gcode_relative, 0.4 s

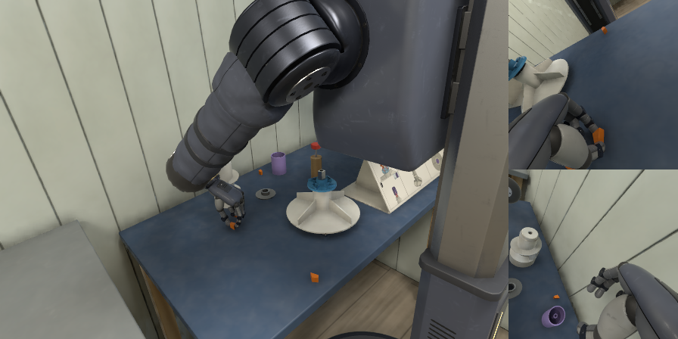R 590 -268 323, 0 0 -100, 82 57 0, 45, tips 15 17 124, 24 77 125, 6 77 126, -10 40 66, -21 39 60. L 474 87 18, 0 0 -100, 89 46 0, 5, tips 15 -33 124, 16 -61 125, 6 -44 73, -10 -40 65, -21 -39 59. Base. Camera -217 512 587, 71 -55 -44, -65 -75 -11

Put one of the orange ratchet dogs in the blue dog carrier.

T1 G91 G1 X0.0 Y0.0 Z0.0 A0.0 B0.0 C0.0 S45.0
T2 G91 G1 X-0.8 Y-0.3 Z5.8 A0.0 B0.0 C0.5 S0.0
T2 M100 (index) 0.9 1.2 0.0
T2 M100 (middle) 0.1 -0.4 -4.3
T2 M100 (ring) 0.1 -0.5 -4.5
T2 M100 (little) -0.1 -1.7 -3.3
